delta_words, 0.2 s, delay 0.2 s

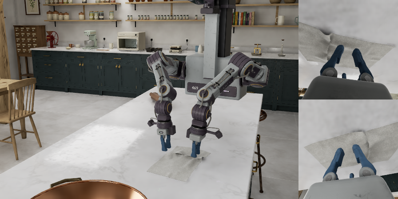R 74 545 1330, 8 100 -3, 48 -1 88, 22. L 194 545 1262, -8 100 5, -48 0 -88, 22. Base. Camera 1524, 0 24 97, 100 0 0

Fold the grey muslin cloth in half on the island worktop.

R right 2 down 44 near 2 tipnear 1 L left 5 down 44 away 3 tipaway 0 B500500500
